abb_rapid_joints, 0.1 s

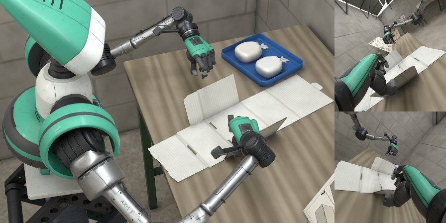R joints 40 49 -21 102 111 -76 -53, 473 -150 133, 1 44 -90, 13 89 44, 24, tips 17 19 106, 17 74 108, 6 44 74, -10 40 66, -22 39 60. L joints 36 37 -9 101 100 -86 -50, 475 150 134, 2 -44 -90, -13 89 -44, 25, tips 17 -19 106, 17 -75 107, 6 -44 74, -10 -40 66, -22 -39 59. Torso joints 230. Base. Camera 42 -1211 1253, 17 73 -66, 96 -27 -5
T_ROB_R: MoveAbsJ [40.0,49.0,-20.7,101.7,110.9,-76.0,-53.0], vmax, fine, tool0;
T_ROB_R: g_MoveTo 24.4;
T_ROB_R: Set_thumb [16.6,19.4,106.1];
T_ROB_R: Set_index [16.7,73.9,107.7];
T_ROB_R: Set_middle [6.1,43.7,74.3];
T_ROB_R: Set_ring [-10.2,40.4,66.0];
T_ROB_R: Set_little [-21.8,39.4,59.8];
T_ROB_L: MoveAbsJ [36.2,37.5,-9.5,101.4,100.4,-86.3,-50.4], vmax, fine, tool0;
T_ROB_L: g_MoveTo 24.9;
T_ROB_L: Set_thumb [17.1,-19.3,105.8];
T_ROB_L: Set_index [16.8,-74.6,107.2];
T_ROB_L: Set_middle [6.1,-43.8,74.3];
T_ROB_L: Set_ring [-9.7,-39.8,65.8];
T_ROB_L: Set_little [-21.6,-38.6,59.4];
Set_torso [230.2];
Set_base [0.0,0.0,0.0];

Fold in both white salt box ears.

T_ROB_R: MoveAbsJ [39.4,48.7,-19.0,99.7,115.0,-81.1,-60.0], vmax, fine, tool0;
T_ROB_R: g_MoveTo 24.6;
T_ROB_R: Set_thumb [16.9,19.4,106.9];
T_ROB_R: Set_index [16.6,73.7,107.6];
T_ROB_R: Set_middle [6.1,43.7,73.9];
T_ROB_R: Set_ring [-10.4,39.9,65.6];
T_ROB_R: Set_little [-21.4,39.6,59.8];
T_ROB_L: MoveAbsJ [36.3,37.3,-8.5,99.2,104.8,-90.8,-56.9], vmax, fine, tool0;
T_ROB_L: g_MoveTo 25.0;
T_ROB_L: Set_thumb [17.1,-19.4,105.8];
T_ROB_L: Set_index [16.9,-74.5,107.8];
T_ROB_L: Set_middle [6.1,-43.9,74.3];
T_ROB_L: Set_ring [-9.8,-39.9,66.0];
T_ROB_L: Set_little [-21.5,-38.7,59.4];
Set_base [-0.1,0.0,0.0];
